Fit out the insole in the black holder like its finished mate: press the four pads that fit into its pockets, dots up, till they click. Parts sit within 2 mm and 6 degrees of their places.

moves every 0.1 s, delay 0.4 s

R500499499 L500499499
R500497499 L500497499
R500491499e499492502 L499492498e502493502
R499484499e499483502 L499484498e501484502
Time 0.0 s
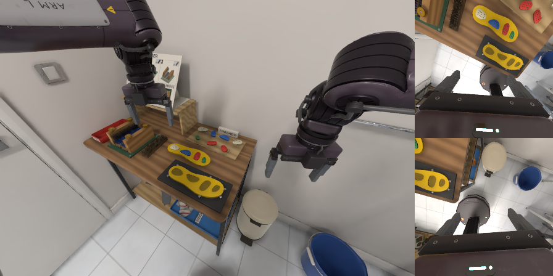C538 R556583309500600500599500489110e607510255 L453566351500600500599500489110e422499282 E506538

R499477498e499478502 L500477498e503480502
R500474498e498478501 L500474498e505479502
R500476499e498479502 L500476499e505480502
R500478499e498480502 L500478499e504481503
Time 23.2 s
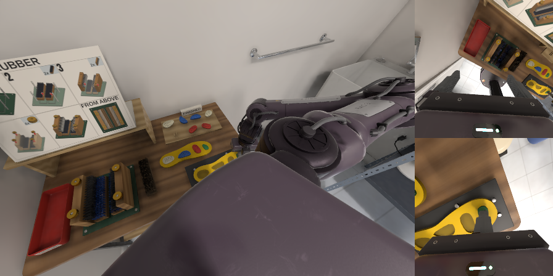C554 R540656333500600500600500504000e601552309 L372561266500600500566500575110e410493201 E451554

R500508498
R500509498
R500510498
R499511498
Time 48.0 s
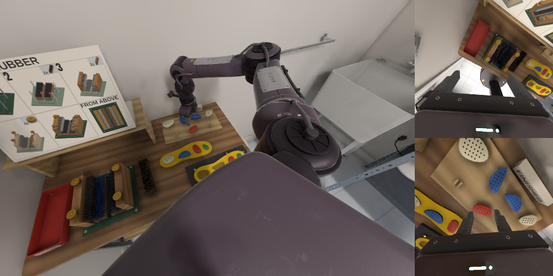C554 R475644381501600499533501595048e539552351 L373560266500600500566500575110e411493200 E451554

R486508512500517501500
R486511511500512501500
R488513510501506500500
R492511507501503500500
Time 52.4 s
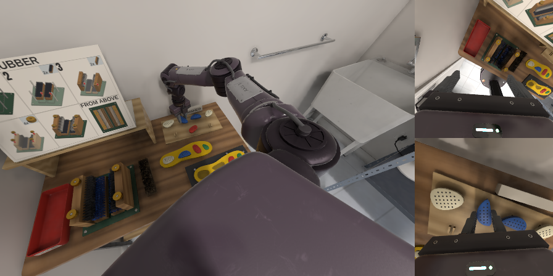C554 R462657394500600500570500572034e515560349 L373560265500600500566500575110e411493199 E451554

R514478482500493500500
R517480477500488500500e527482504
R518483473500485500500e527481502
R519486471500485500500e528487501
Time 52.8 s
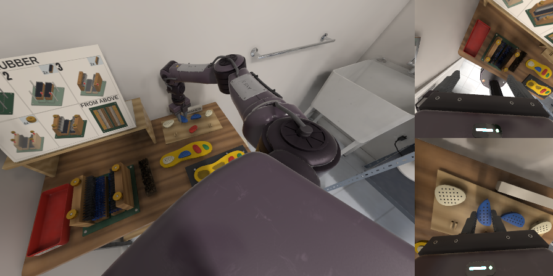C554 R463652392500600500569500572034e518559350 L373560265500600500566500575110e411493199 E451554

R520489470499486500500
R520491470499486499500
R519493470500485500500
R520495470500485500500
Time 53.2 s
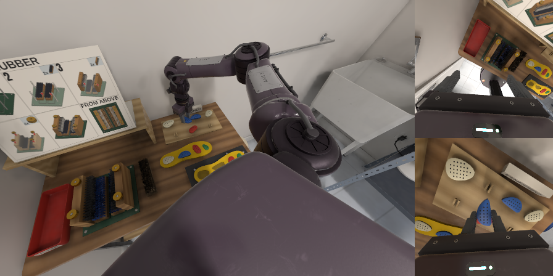C554 R470645382500600501554500584034e532552352 L373560265500600500566500575110e411493199 E451554

R520496471500486500500
R519496471500486500500
R520496471499485500500
R522498470499485499500
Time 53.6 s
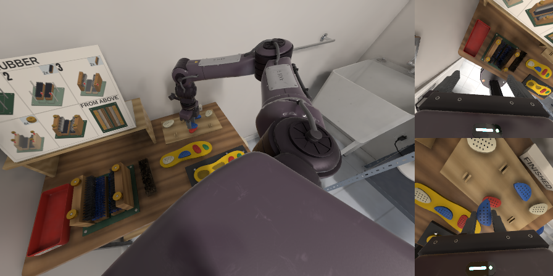C554 R479641369499600501534500594034e546549350 L373560265500600500566500575110e411493200 E451554

R522500469500486499500
R520500469500486500500
R520501469500485500500
R520503469500485500500
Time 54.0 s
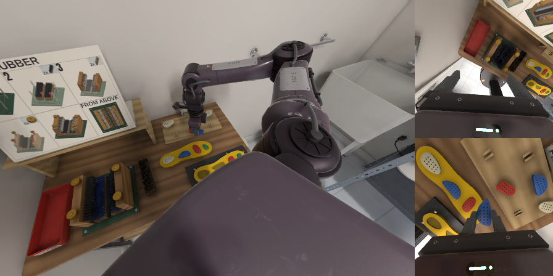C554 R488640357499600500512500599034e557550348 L373560266500600500566500575110e411493200 E451554

R520504470500486500500
R520506471500486500500
R519508471500486500500
R518509471500486500500
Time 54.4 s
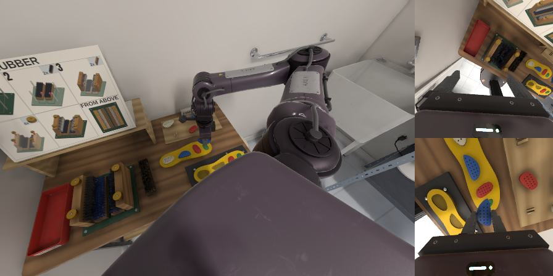C554 R497640343500600501489499599034e567551344 L372560266500600500566500575110e411493200 E451554

R519512472500485500500
R520515473499487500500
R516518478499492500500
R510519485
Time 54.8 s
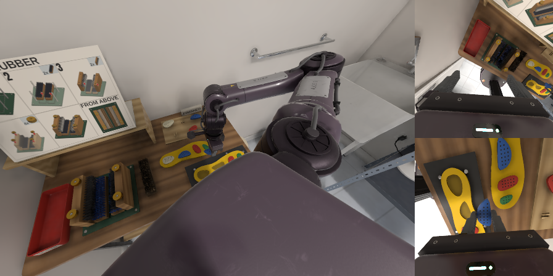C554 R506644330499600501467499595034e574552339 L372560266500600500566500575110e411493200 E451554

R505515492
R502509496
R500504498
hold
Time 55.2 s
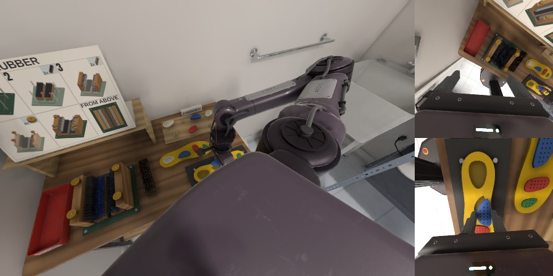C554 R513651320499600500453500588034e580553336 L372560266500600500566500575110e410493200 E451554

hold
hold
R500499499501500500500
hold
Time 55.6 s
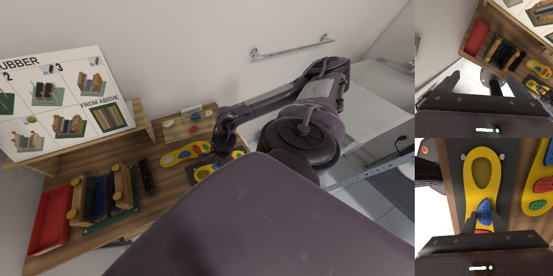C554 R514655319499600499453500588034e579554336 L372560266500600500566500575110e411493200 E451554

R501500497
hold
R500500498
R500500498500501500500
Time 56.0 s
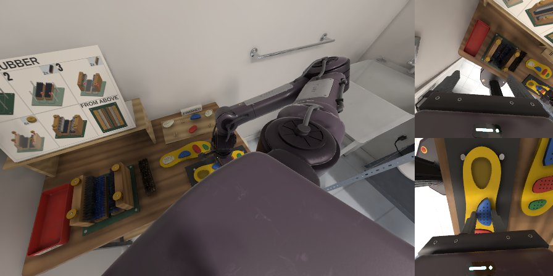C554 R514655319499600500453499588034e579554336 L372560266500600500566500575110e411493200 E451554

hold
hold
hold
hold
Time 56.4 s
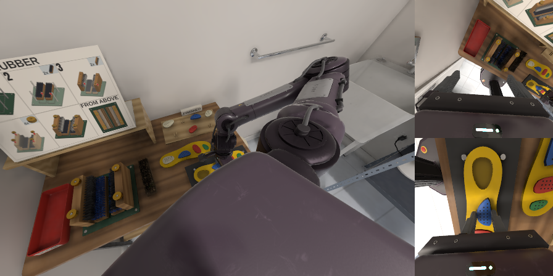C554 R514655319499600500453500588034e579554336 L372560266500600500566500575110e411493200 E451554

R500500500
hold
hold
R500499499
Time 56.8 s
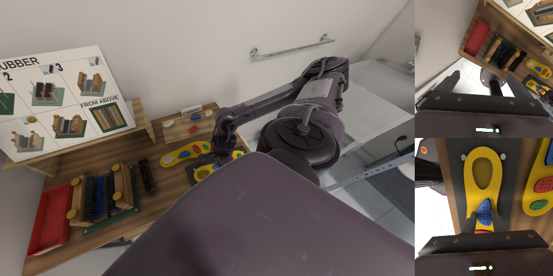C554 R514655318499600500454500589034e579554336 L372560266500600500566500575110e411493200 E451554

hold
hold
hold
R500500500
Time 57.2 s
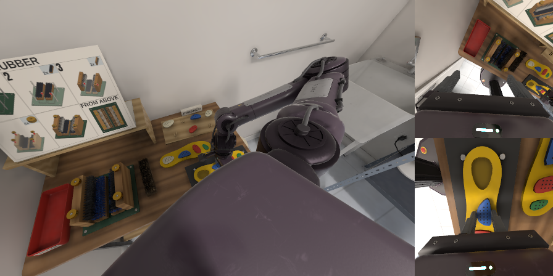C554 R514656319499600500454500589034e579554336 L372560266500600500566500575110e411493200 E451554

hold
R501500499
R500501499
R500501499
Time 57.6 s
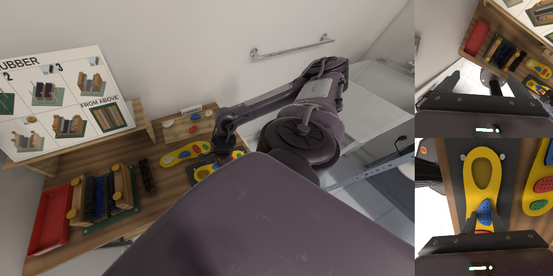C554 R514656319499600500454500589034e579554336 L372560266500600500566500575110e411493200 E451554

hold
hold
hold
R500500498500499500500
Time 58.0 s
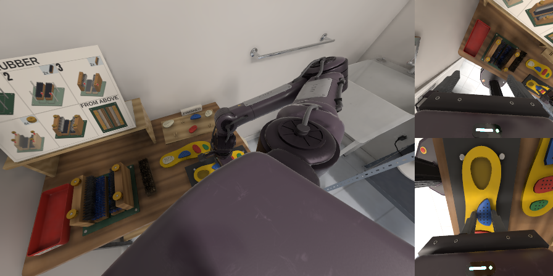C554 R513656319499600500454500589034e578554336 L372560266500600500566500575110e411493200 E451554

hold
R501500499
hold
R500500499
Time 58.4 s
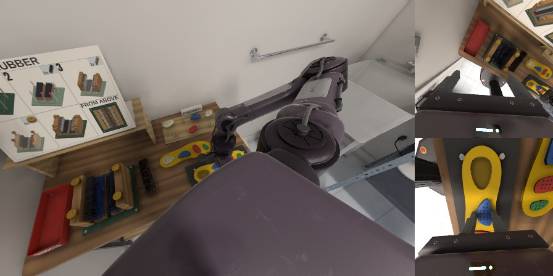C554 R514656319499600500453500588034e578554336 L372560266500600500566500575110e411493200 E451554

hold
hold
R500500499500500500490
R500502499
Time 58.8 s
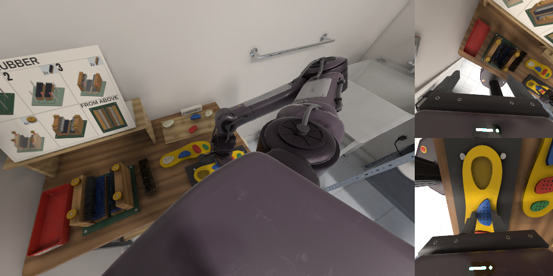C554 R514657319499600500453500588034e578554336 L372560266500600500566500575110e411493200 E451554

hold
R501503499
R501504499
R500505498
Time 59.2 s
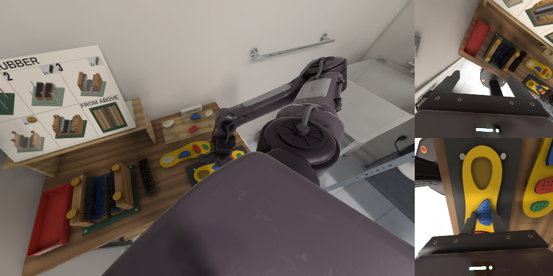C554 R514657319500600500453500588034e578554337 L372560266500600500566500575110e411493200 E451554

R500506498
R500507498
hold
hold
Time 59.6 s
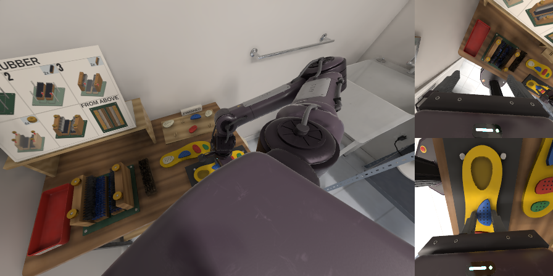C554 R514657319500600500453500588033e578554337 L372560266500600500566500575110e411494201 E451554

hold
R501508498
R501509498
hold
